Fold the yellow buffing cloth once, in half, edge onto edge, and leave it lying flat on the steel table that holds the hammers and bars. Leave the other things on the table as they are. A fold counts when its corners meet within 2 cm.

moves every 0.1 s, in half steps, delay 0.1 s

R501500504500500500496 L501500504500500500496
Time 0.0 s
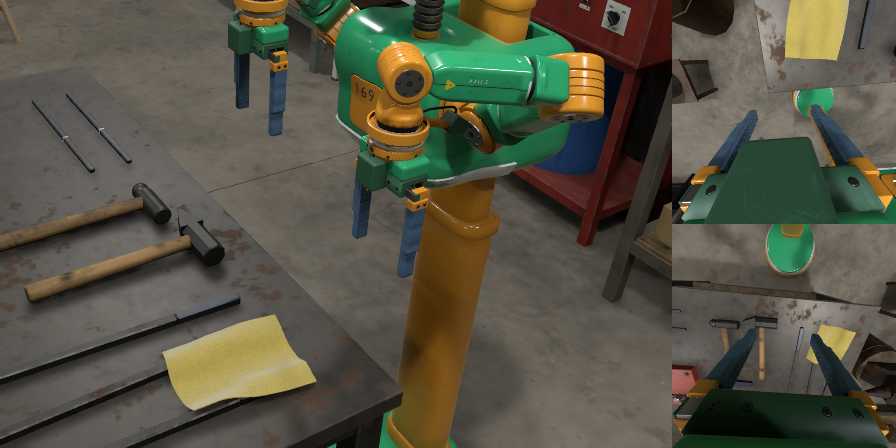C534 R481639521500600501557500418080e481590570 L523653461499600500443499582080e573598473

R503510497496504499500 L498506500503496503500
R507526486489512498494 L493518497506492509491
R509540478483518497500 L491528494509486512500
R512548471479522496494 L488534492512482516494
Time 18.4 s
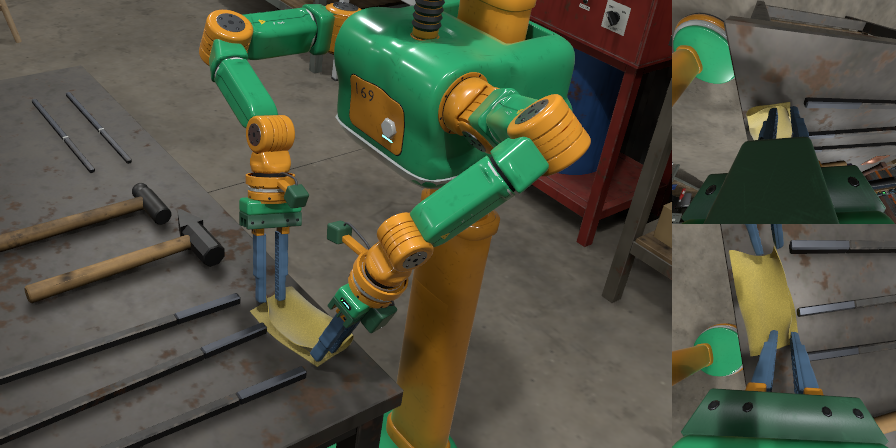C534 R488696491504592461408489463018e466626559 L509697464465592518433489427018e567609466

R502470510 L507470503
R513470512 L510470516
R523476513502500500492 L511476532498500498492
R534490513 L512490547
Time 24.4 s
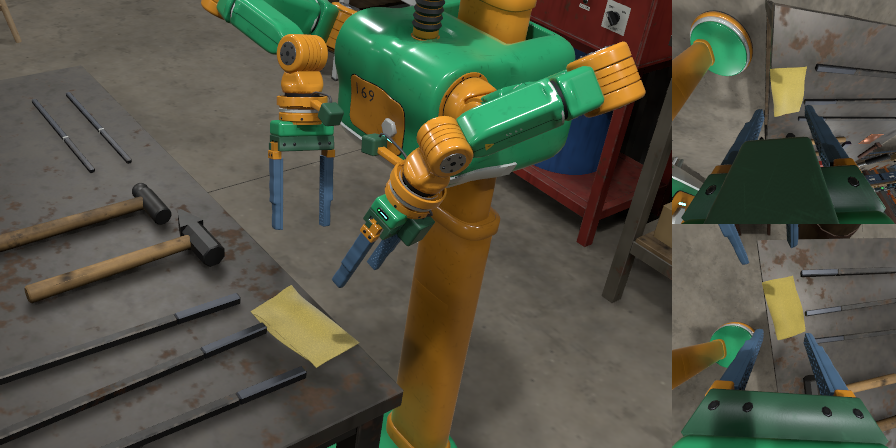C534 R498670500504592461408489463060e467610565 L517671475465592518433489427061e584597478

done
